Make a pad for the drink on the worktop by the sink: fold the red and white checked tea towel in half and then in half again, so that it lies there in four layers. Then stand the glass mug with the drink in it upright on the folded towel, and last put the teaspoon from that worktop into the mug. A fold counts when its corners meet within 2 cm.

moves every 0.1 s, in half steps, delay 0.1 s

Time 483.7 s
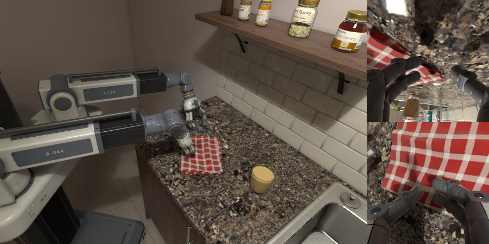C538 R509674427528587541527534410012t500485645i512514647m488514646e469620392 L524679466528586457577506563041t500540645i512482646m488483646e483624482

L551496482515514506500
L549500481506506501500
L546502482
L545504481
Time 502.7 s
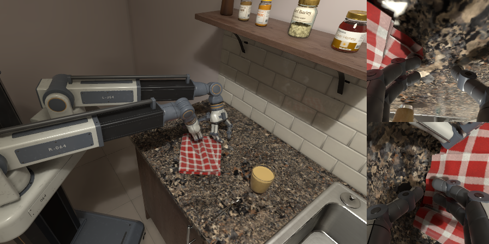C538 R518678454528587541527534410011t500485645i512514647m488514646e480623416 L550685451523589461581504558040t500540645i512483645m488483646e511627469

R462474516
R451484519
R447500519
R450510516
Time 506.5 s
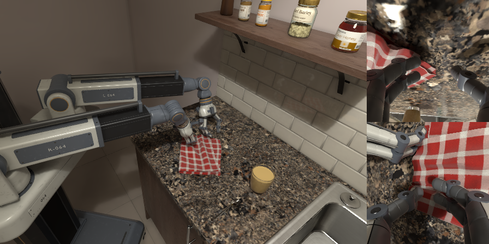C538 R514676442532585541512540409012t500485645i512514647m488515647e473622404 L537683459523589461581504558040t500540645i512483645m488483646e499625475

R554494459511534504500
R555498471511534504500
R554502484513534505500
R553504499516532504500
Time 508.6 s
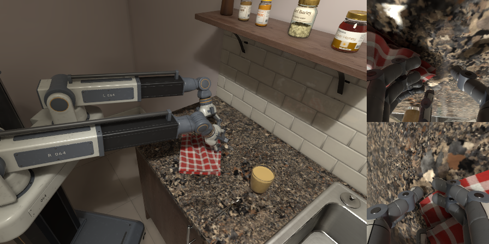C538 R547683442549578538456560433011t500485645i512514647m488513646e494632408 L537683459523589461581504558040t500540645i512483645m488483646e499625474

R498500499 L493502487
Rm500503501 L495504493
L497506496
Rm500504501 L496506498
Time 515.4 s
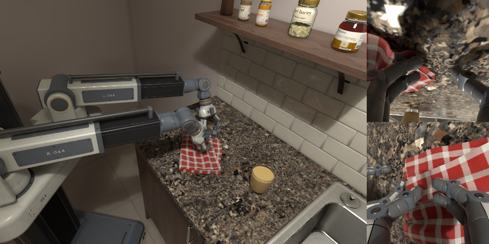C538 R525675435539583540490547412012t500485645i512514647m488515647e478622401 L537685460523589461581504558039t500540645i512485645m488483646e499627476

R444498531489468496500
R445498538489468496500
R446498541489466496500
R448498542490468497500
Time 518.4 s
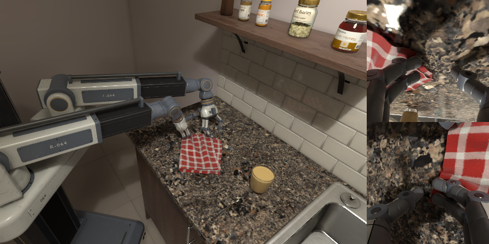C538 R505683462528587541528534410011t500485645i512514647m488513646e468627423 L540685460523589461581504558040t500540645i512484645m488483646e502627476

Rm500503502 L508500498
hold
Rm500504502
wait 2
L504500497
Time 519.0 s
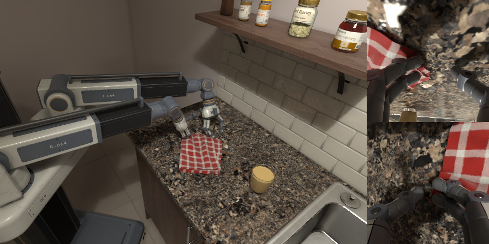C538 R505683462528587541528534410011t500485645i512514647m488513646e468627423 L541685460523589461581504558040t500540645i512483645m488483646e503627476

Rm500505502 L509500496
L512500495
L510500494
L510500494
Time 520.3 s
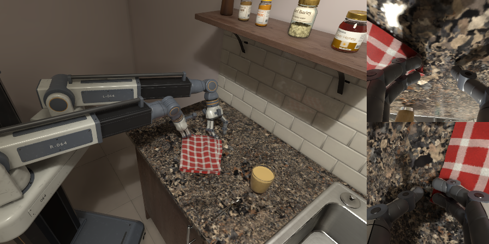C538 R505683463528587541528534410011t500485645i512514647m488513647e468627423 L546685458523589461581504558040t500540645i512483645m488483646e508627474

hold
Rm500507502
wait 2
R499498497 L499494497
R499494497 L499488497
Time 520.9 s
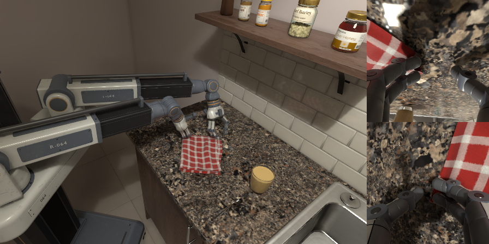C538 R505683463528587541528534410011t500485645i512514647m488514647e468627423 L546684458523589461581504558040t500540645i512483645m488483646e508627474

R499492497 L498484499
R499490497 L498482499
Rm500502500
Rm500499499
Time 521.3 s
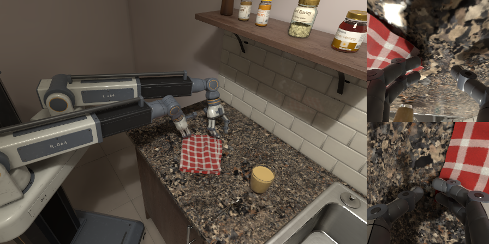C538 R505682462528587541527534410014t500485645i512514647m488519648e468626423 L547682458523589461581504558040t500540645i512483645m488483646e508625474

R498496499m500496499
Rm500495499
hold
hold
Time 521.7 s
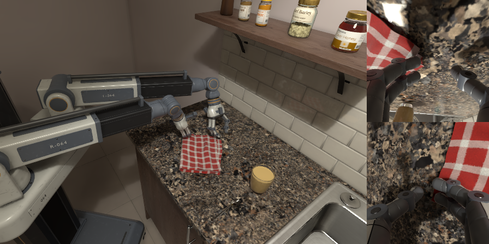C538 R505682462528587541527534410012t500485645i512514647m488515647e468626423 L547682458523589461581504558040t500540645i512483645m488483646e508625474

R498490495 L498496499
R499484493
R500484488 L499494497
R502486483
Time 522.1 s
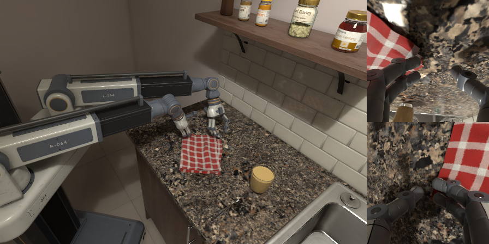C538 R506680461528587541527534410012t500485645i512514647m488514647e468624421 L547682458523589461581504558040t500540645i512483645m488483646e508624474

R508486468 L498496495
R514486453 L499498493
R521484436 L502498492
R526482428 L502496492
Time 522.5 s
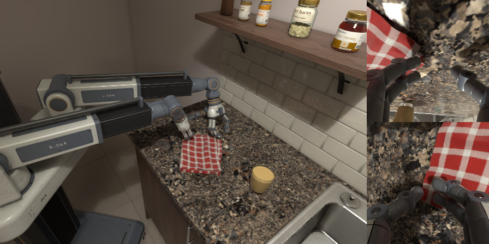C538 R509677452528587541527534410012t500485645i512514647m488514647e471622413 L547682456523589461581504558040t500540645i512483645m488483646e509624473

R532484424 L502496492
R537486424 L501496494
R546490425 L501498494
R554492427 L502498492
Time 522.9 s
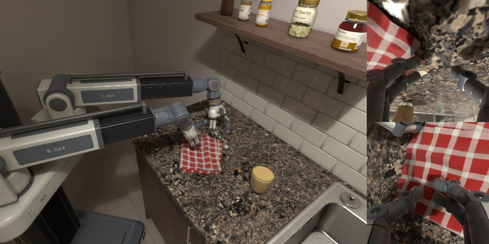C538 R517675436528587541528534410012t500485645i512514647m488514647e478620400 L548681455523589461581504558040t500540645i512483645m488483646e510624472

R555494428 L502496492
R554494429 L501496494
R546496436 L502496492
R539496446 L503498490
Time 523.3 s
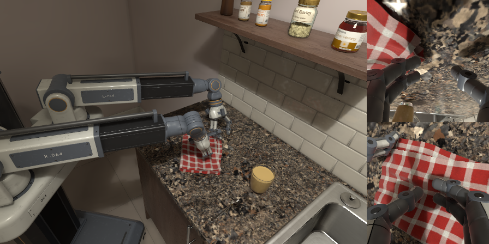C538 R529674421528587541528534410012t500485645i512514647m488514647e488619388 L549681454523589461581504558040t500540645i512483645m488483646e510624471

R531498455 L504496489
R526502462 L505496487
R522502469 L505496487
R518502471 L503498486
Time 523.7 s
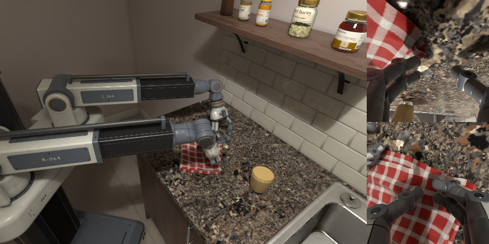C538 R536675413528587541527534410012t500485645i512514647m488514647e494620381 L550681451523589461581504558040t500540645i512483645m488483646e512624469

R510500482
L499496497
L498496499
hold
hold
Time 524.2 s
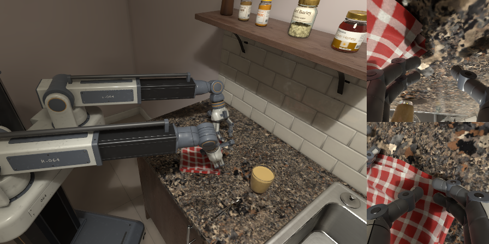C538 R537675411528587541527534410012t500485645i512514647m488514647e496620379 L551682450523589461581504558040t500540645i512483645m488483646e512624468

hold
R497496501
hold
R496496500
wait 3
R505512498 L498500499
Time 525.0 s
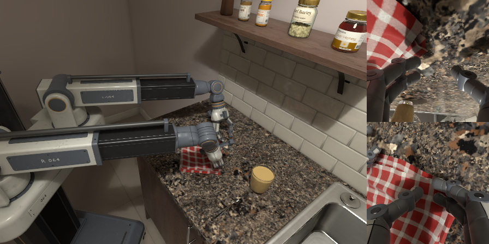C538 R537675411528587541527534410012t500485645i512514647m488514647e496620380 L551682450523589461581504558040t500540645i512483645m488483646e512624468

R511528497 L499506502
R510530494 L499508502
R507522495 L497508501
R502514496 L498508499
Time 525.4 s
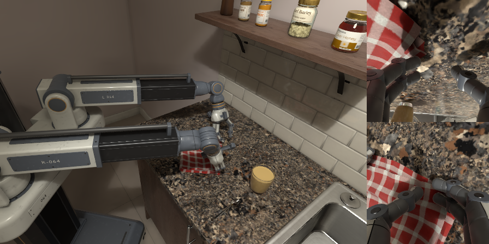C538 R539680410528587541527534410012t500485645i512514647m488514647e498625379 L551683450523589461581504558040t500540645i512483645m488483646e512626468

R498510499 L498508499
L498504499
hold
hold
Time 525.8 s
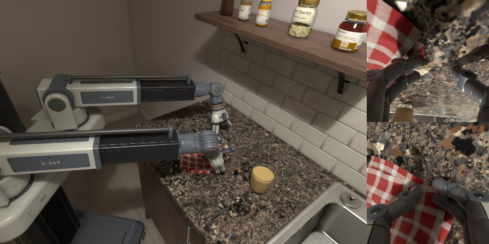C538 R539683410528587541527534410011t500485645i512514647m488513647e498627379 L551685450523589461581504558040t500540645i512483645m488483646e512627468

R498498495m500501500
R498498487
R498498483
R498498483
R497498485m500502501
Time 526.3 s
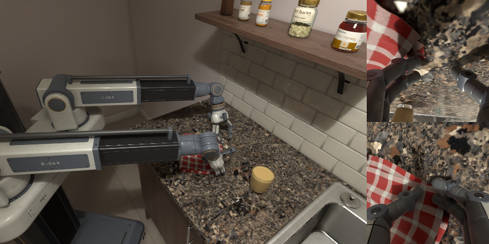C538 R539683407528587541528534410011t500485645i512514647m488513646e498627377 L551685450523589461581504558040t500540645i512483645m488483646e512627468

R499498486
R499498490
hold
hold
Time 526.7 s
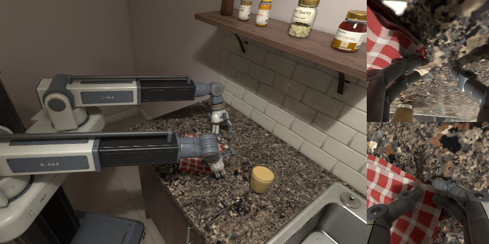C538 R539683405528587541527534410011t500485645i512514647m488513646e498627375 L551685450523589461581504558040t500540645i512483645m488483646e512627468

Rm500503500
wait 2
R498498495m500503501
R500498488
R499498486
R498498487
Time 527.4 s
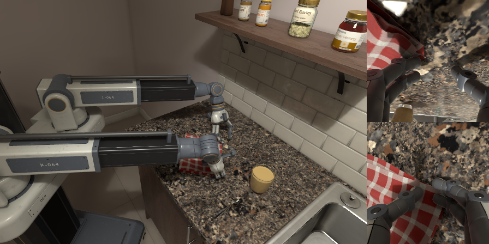C538 R539683403528587541527534410011t500485645i512514647m488514646e498627373 L551685450523589461581504558040t500540645i512483645m488483646e512627468

R498498492
hold
Rm500503502
hold
R500496500
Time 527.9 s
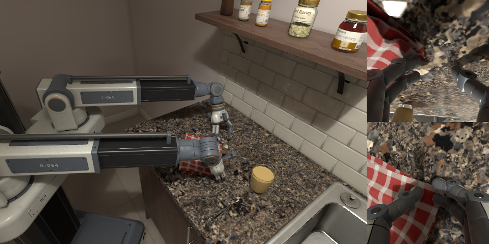C538 R539683402528587541527534410011t500485645i512514647m488513647e497627373 L551685450523589461581504558040t500540645i512483645m488483646e512627468

R499488502
R497478505
R490476522m500501500
R486480542m500499499
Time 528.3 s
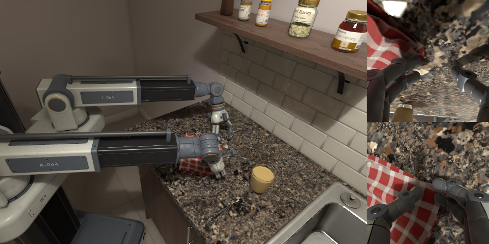C538 R538679404528587541527534410013t500485645i512514647m488516648e497624374 L551685450523589461581504558040t500540645i512483645m488483646e512627468

R480484562m500498499
R477484572
R471488582
R467494589
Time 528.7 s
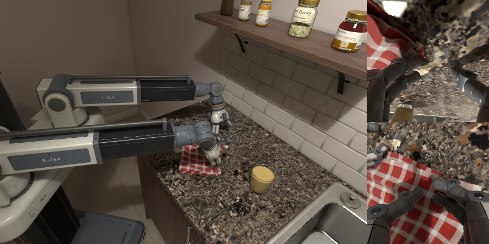C538 R534677419528587541527534410012t500485645i512514647m488515647e493622387 L551685450523589461581504558040t500540645i512483645m488483646e512627468

R466498591
R466498591
R470498584
R472498576
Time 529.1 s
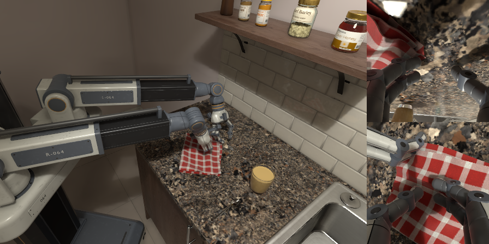C538 R527677439528587541527534410012t500485645i512514647m488515647e487622403 L551685450523589461581504558040t500540645i512483645m488483646e512627468

R483504561
R492508548
R497510539
R498510533
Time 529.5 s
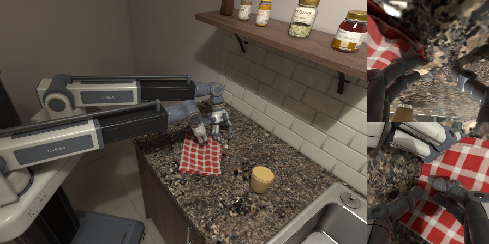C538 R525679450528587541527534410012t500485645i512514647m488515647e486623413 L551685450523589461581504558040t500540645i512483645m488483646e512627468

R498506520
hold
hold
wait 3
R501498498
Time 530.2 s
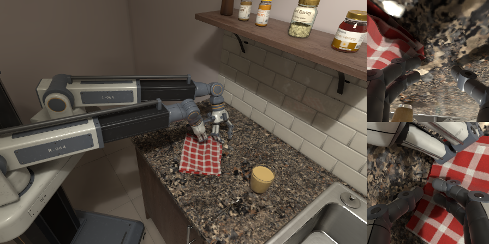C538 R524680453528587541527534410012t500485645i512514647m488515647e486624415 L551685450523589461581504558040t500540645i512483645m488483646e512627468

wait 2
R498498499
hold
R498504499
R498512499
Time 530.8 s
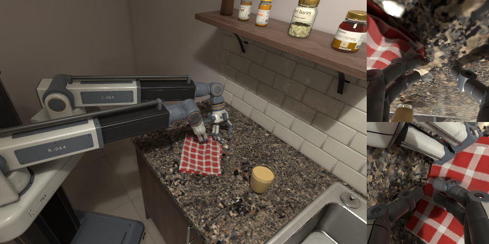C538 R525680453528587541527534410012t500485645i512514647m488515647e486625415 L551685450523589461581504558040t500540645i512483645m488483646e512627468

R496514500
R492508502
R487502502
R483500502
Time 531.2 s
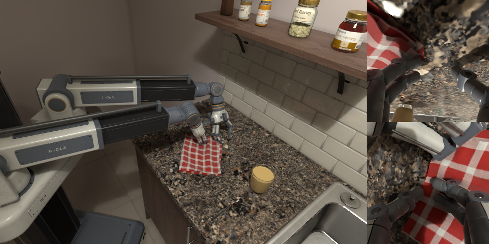C538 R523683453528587541527534410012t500485645i512514647m488514647e485627415 L551685450523589461581504558040t500540645i512483645m488483646e512627468

R481498501
R480498503
R485498503
hold
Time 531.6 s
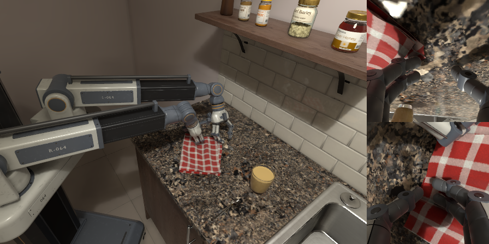C538 R520683453528587541528534410011t500485645i512514647m488514647e481627416 L551685450523589461581504558040t500540645i512483645m488483646e512627468

hold
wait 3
R499498502
hold
hold
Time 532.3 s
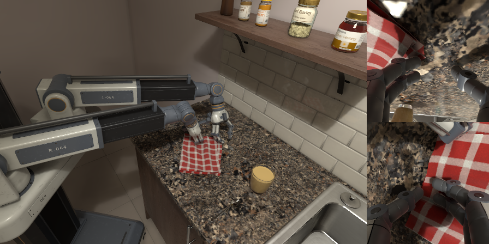C538 R520683454528587541528534410011t500485645i512514647m488514647e481627416 L551685450523589461581504558040t500540645i512483645m488483646e512627468

R498498499
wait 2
L498494499
L497484501
L495482509
L490486518
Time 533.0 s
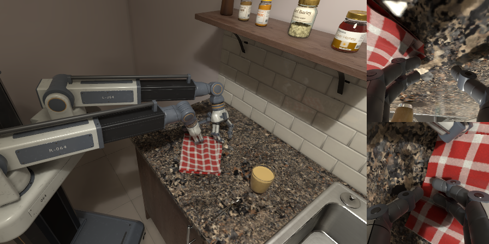C538 R520683454528587541527534410011t500485645i512514647m488514647e481627416 L551683451523589461581504558040t500540645i512483645m488483646e512625469

L489492524
L489496524
L492502514
L495510504
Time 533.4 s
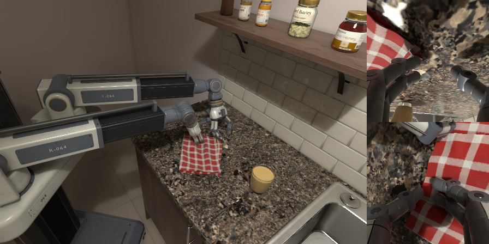C538 R520683454528587541527534410011t500485645i512514647m488514647e481627416 L549682456523589461581504558040t500540645i512483645m488483646e510625472

Rm500501500 L497512501
L498512499
hold
hold
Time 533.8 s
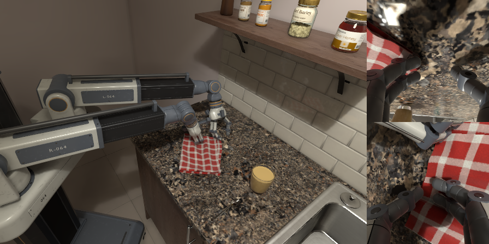C538 R520683454528587541527534410011t500485645i512514647m488514646e481627416 L549685456523589461581504558040t500540645i512483645m488483646e510627473

hold
R496500500 L498502499
R491500500
R488500500
R487500500
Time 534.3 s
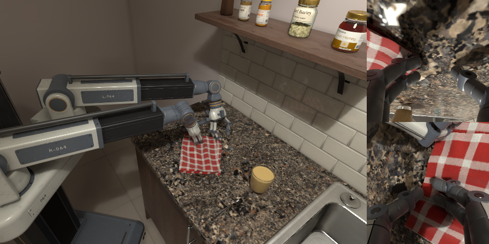C538 R518683454528587541528534410011t500485645i512514647m488514646e480627416 L549685456523589461581504558040t500540645i512483645m488483646e511627473

R487500500
R487500500
hold
hold
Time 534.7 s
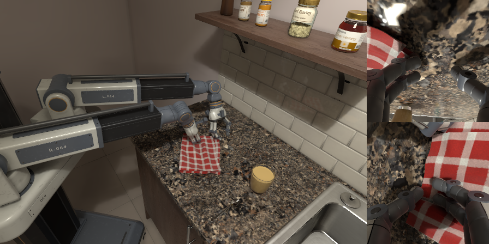C538 R516683454528587541528534410011t500485645i512514647m488513646e478627416 L549685456523589461581504558040t500540645i512483645m488483646e511627473

Rm500502501
hold
R498496499
R500482500m500502502
R499468502
R486462508m500500501
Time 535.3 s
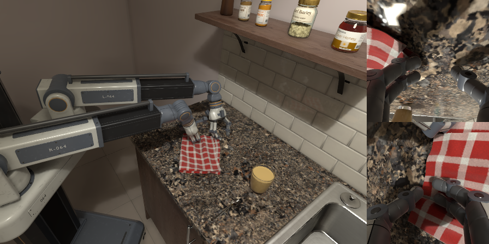C538 R516680454528587541527534410012t500485645i512514647m488515648e478624416 L549685456523589461581504558040t500540645i512483645m488483646e511627473

R471466520m500499499
R456482526
R449496527m500499499
R453508524
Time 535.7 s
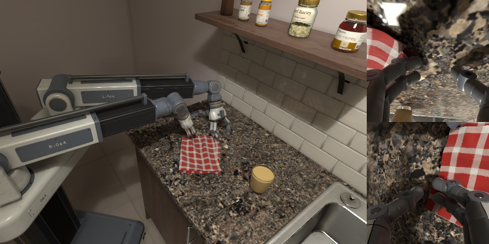C538 R508676459528587541527534410012t500485645i512514647m488514647e470621420 L549685456523589461581504558040t500540645i512483645m488483646e511627473

R464516519
R483522511
R498524504
R504522500
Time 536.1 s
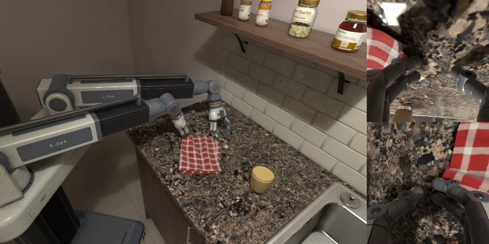C538 R504681462528587541528534410012t500485645i512514647m488514647e467625422 L549685456523589461581504558040t500540645i512483645m488483646e511627473

R504518497
hold
hold
hold
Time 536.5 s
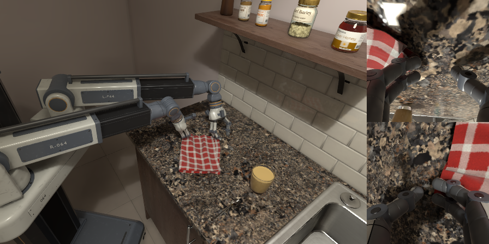C538 R504683462528587541527534410011t500485645i512514647m488512646e467627422 L549685456523589461581504558040t500540645i512483645m488483646e511627473

Rm500502501 L498494499
L496486500
Rm500503501 L490482501
R498500499 L482484504
Rm500504501 L473490508
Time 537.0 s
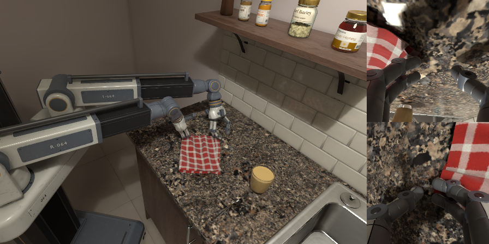C538 R504683462528587541527534410011t500485645i512514647m488512646e467627422 L547683456523589461581504558040t500540645i512483645m488483646e509625473

L467494510
Rm500505502 L470500509
L477502505
Rm500505502 L486500501
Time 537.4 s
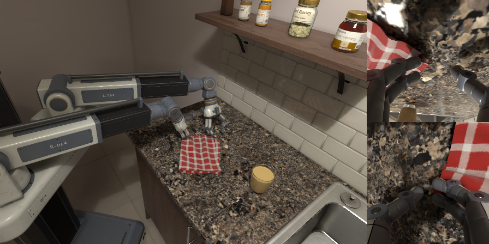C538 R504683462528587541527534410011t500485645i512514647m488512646e467627422 L541682458524589461581504558040t500540645i512483645m488483646e503625474

hold
Rm500506502
hold
L500498500
Rm500506503 L502502501
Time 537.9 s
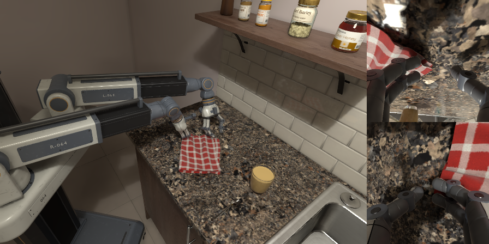C538 R504683462528587541527534410011t500485645i512514647m488513646e467627422 L540683458523589461581504558040t500540645i512483645m488483646e502625474

L503506499
Rm500507503 L501508498
L500506500
L500502500
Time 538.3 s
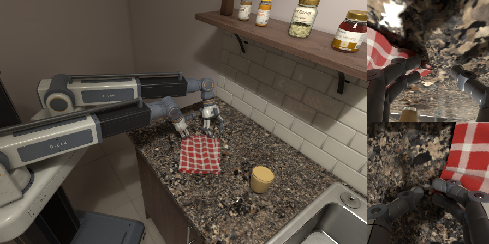C538 R504683462528587541527534410011t500485645i512514647m488513647e467627422 L541684459523589461581504558040t500540645i512483645m488483646e503627475

hold
hold
Rm500508502 L503500499
L506500497
L508500498
